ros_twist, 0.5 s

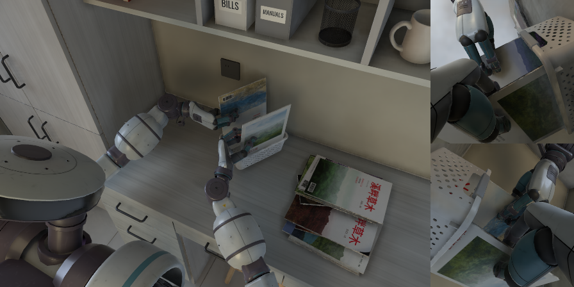R 798 -104 181, 86 -49 16, 46 87 19, 0, tips 22 45 152, 31 61 153, 6 65 153. L 883 6 187, 78 -62 -7, 61 78 -9, 1, tips 21 -47 153, 33 -68 155, 5 -68 153. Camera -11 -457 1141, 56 35 -75, 48 -88 -5

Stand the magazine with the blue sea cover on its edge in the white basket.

right_twist: {linear: {x: 0.000, y: 0.000, z: 0.000}, angular: {x: 0.00, y: 0.00, z: 0.00}}
right_gripper: {position: 0.000}
right_thumb: {thumb_x: 0.000, thumb_y: 0.000, thumb_z: 0.000}
right_index: {index_x: 0.000, index_y: 0.010, index_z: 0.006}
right_middle: {middle_x: 0.000, middle_y: 0.000, middle_z: 0.000}
left_twist: {linear: {x: 0.000, y: 0.000, z: 0.000}, angular: {x: 0.00, y: 0.00, z: 0.00}}
left_gripper: {position: 0.013}
left_thumb: {thumb_x: 0.000, thumb_y: 0.000, thumb_z: 0.000}
left_index: {index_x: 0.006, index_y: -0.016, index_z: 0.000}
left_middle: {middle_x: -0.001, middle_y: -0.022, middle_z: 0.000}
